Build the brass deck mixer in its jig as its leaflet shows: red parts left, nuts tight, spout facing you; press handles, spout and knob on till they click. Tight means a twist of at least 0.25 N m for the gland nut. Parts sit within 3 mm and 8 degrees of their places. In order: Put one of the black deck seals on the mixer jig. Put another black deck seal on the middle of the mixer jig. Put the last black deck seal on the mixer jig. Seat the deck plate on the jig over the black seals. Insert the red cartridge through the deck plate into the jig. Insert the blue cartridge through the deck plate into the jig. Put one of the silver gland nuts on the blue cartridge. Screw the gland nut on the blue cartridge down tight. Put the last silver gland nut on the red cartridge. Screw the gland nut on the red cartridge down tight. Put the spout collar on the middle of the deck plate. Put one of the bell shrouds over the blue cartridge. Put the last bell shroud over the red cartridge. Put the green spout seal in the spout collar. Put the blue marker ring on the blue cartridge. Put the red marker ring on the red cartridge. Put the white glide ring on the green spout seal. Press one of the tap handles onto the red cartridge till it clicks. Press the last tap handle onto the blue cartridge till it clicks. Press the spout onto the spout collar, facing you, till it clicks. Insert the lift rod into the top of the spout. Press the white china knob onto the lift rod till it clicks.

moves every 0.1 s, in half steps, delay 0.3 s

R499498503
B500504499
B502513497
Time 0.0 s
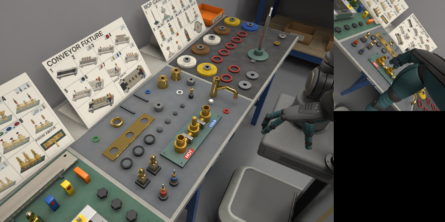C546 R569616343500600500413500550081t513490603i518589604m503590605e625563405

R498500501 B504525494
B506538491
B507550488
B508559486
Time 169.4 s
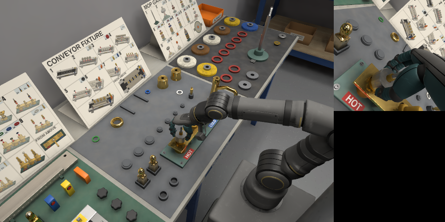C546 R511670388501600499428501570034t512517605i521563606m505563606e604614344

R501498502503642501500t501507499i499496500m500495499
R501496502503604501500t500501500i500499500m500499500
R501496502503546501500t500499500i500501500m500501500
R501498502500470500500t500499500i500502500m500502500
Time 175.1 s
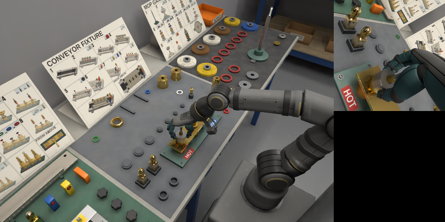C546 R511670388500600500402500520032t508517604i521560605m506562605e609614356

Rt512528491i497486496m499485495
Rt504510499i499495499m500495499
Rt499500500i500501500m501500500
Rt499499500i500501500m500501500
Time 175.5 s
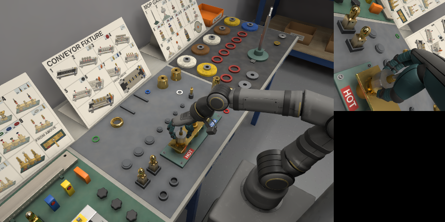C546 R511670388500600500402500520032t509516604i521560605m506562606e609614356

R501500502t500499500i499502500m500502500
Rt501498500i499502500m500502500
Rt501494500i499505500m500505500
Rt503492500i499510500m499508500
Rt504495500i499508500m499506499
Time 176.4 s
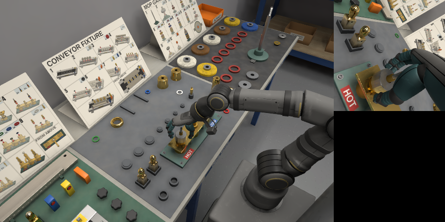C546 R511670388500600500402500521050t512508604i520571605m506571605e609614356

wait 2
R499468503t500494500i500506500m500506500
R497436504t500493500i500507500m500507500
R479402512500502500500
R460390523500504500500
R440406532500506500500
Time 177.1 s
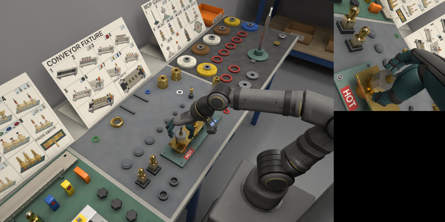C546 R511666388500600500402500521057t512505605i520574606m506574605e609614355

R426436539500508500500
R412486548498510501500
R397528554500512500500
R387558561501512502500
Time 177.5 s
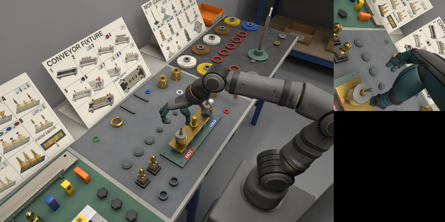C546 R504651392500600500403500523062t512502604i520577605m506577605e600611357

R384572563501512502500
R383576566501512502500
R383576566501514502500
R382576564501514502500
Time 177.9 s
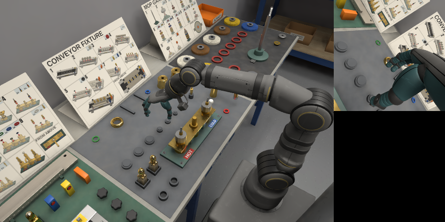C546 R487657401501600500404501529062t512502604i520577605m506577605e582609361

R382578564501514502500
R383578566501512502500
R384576563501512502500
R395570558501512502500
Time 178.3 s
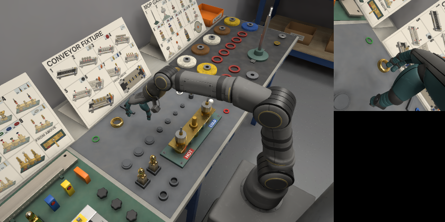C546 R469668411501600500407501536062t512502604i520577605m506577605e562614366

R410560549
R441540534502506504500
R467522520
hold
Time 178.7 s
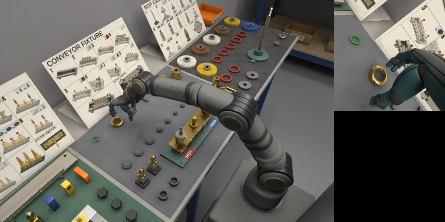C546 R452680420501600500409501542062t512502604i520577605m506577605e544625372

hold
hold
hold
hold
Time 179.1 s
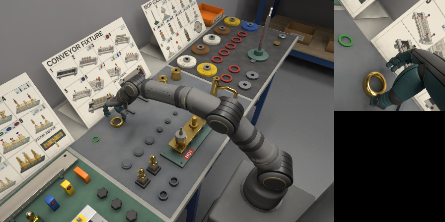C546 R448682423500600500410500543062t512502604i520577605m506577605e540629374

hold
hold
R503498501
hold
hold
R501498502
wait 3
R501514502
R499530503
R499544503
R501546502
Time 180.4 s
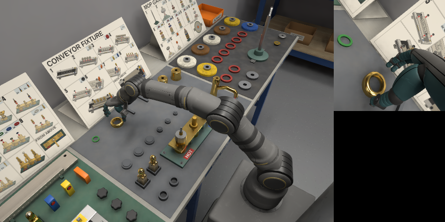C546 R448682423500600500410500543062t512502604i520577605m506577605e540629374

R501534502
hold
hold
Rt500503500i500498500m500497500
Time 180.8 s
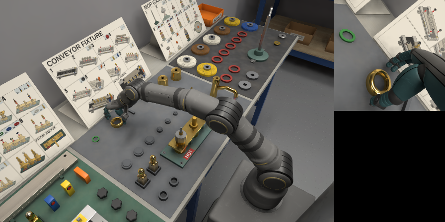C546 R448688423500600500410500543062t512502604i520577605m506577605e539630374

Rt500509500i500492500m500491500
Rt500512500i500488500m500488500
Rt500507500i500493500m500492500
Rt501506500i499498500m500498500
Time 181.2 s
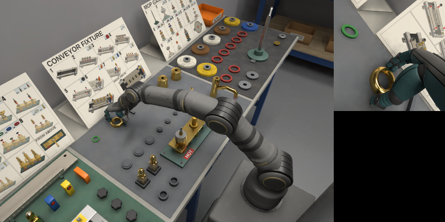C546 R448690423500600500410500543058t512504604i520574605m506575605e539630374

Rt501514499i499496500m500496499
Rt502519497i499493499m499493498
hold
Rt501520496i499489498m500490498
Ri499489499
Rt501520497
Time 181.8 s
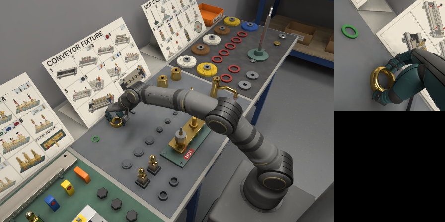C546 R448690423500600500410500543046t513511605i520569605m505569605e539630374

hold
hold
R508476498
R522452496
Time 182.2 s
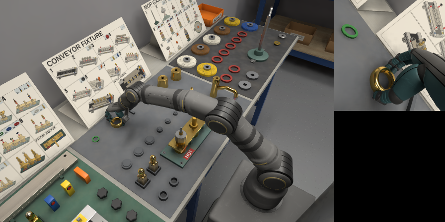C546 R448690423500600500410500543045t513510604i520568605m506568605e539630374

R557434489
R594432483
R624436477
R638438475
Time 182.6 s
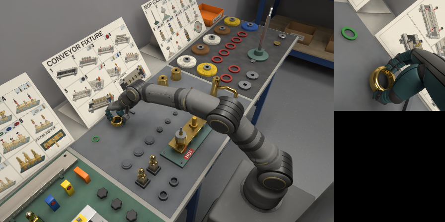C546 R451685422500600500410500543045t513511604i520569605m506568605e542627373

R644440473499500498500
R644440473
R644442473
R644442473
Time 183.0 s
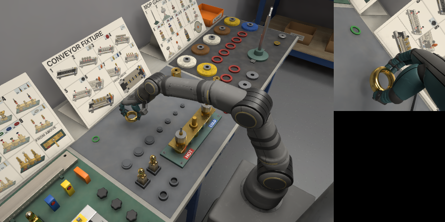C546 R470675418499600501410499543045t513511604i520569605m506568605e560614367

R646442472
R646444472e646502467
R646454472
R646468472
